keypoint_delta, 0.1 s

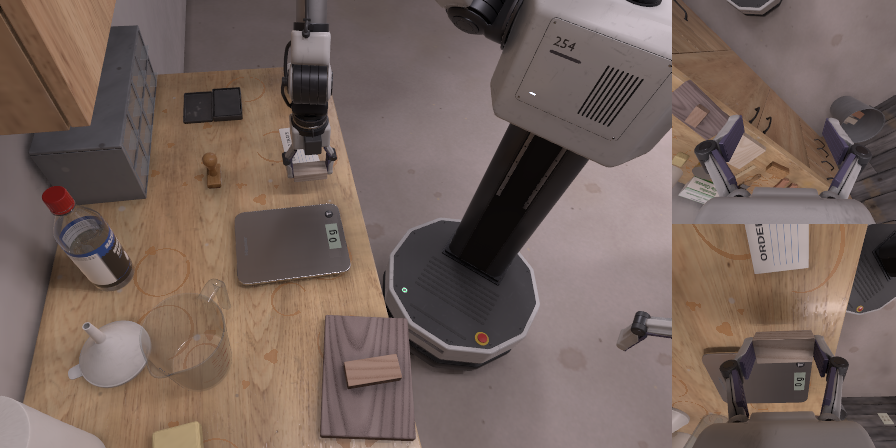R -17 688 618, 0 100 0, 98 0 18, 69. L 427 508 159, 0 100 0, 82 0 -58, 96. Camera 764, 4 82 57, 100 -5 0

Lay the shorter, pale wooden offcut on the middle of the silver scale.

R500500499509501502491501498 L500500500500500500500500500
